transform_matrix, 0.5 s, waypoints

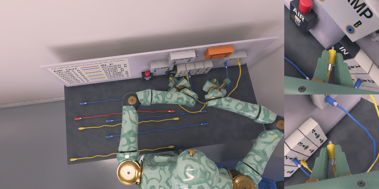R 596 -173 227, 66 -24 -71, -37 -93 -2, 13. L 596 62 188, 65 35 -68, 68 -67 30, 13. Base. Camera 230 197 1305, 23 3 -97, 11 -99 0
right matrix: 0.656 -0.372 0.656 0.596 -0.282 -0.928 -0.244 -0.173 0.700 -0.025 -0.714 0.227; gripper: 0.013
left matrix: 0.350 0.679 0.645 0.596 0.653 -0.670 0.352 0.062 0.671 0.298 -0.678 0.188; gripper: 0.013
base: 0.000 0.000 0.000

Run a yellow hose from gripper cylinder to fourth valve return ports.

right matrix: 0.656 -0.373 0.656 0.596 -0.282 -0.928 -0.245 -0.172 0.700 -0.024 -0.714 0.227; gripper: 0.000
left matrix: 0.350 0.679 0.646 0.596 0.654 -0.670 0.351 0.063 0.671 0.300 -0.678 0.188; gripper: 0.000
base: 0.003 -0.031 -0.106
